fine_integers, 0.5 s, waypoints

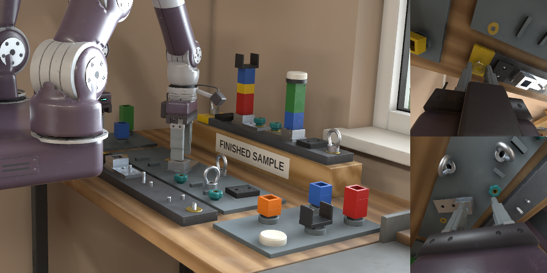R 419 18 69, -1 -1 -100, -73 -68 1, 56. L 308 250 60, 0 0 -100, 16 -99 0, 31. Base. Camera -397 -1258 448, 56 80 -22, 83 -56 4
41941,1811,6883,28662,-12492,-42,5561,30835,25035,5978,31268,2509,31,3095,0,0,0

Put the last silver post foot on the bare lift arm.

43977,5908,6232,28036,-14075,13,5561,30867,25179,5784,31303,2502,24,2147,5,11,6
